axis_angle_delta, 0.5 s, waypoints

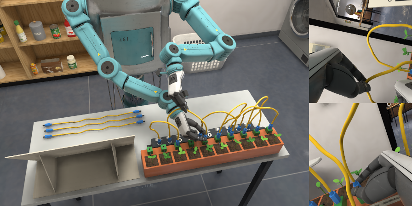R 613 211 114, 40 83 -39, 90 -44 -1, 1, tips 14 37 124, 16 60 125, 7 45 63. L 573 131 257, 51 40 -76, -83 46 -32, 0, tips 16 -38 125, 17 -52 126, 6 -45 63. Base. Camera 1203 -108 987, -68 13 -72, 20 98 -1

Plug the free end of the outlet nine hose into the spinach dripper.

right position: 0.0 0.0 0.0; rotation: 0.53 -0.83 0.17 0.2; gripper: 0.0; thumb: 0.6 3.5 -1.8; index: 0.7 -3.5 -2.0; middle: 0.0 0.0 0.0
left position: -0.1 0.0 0.0; rotation: 0.78 -0.46 0.42 0.2; thumb: 0.5 -4.0 -2.3; index: 0.9 4.0 -2.6; middle: 0.0 0.1 0.0
base: 0.0 0.0 0.0
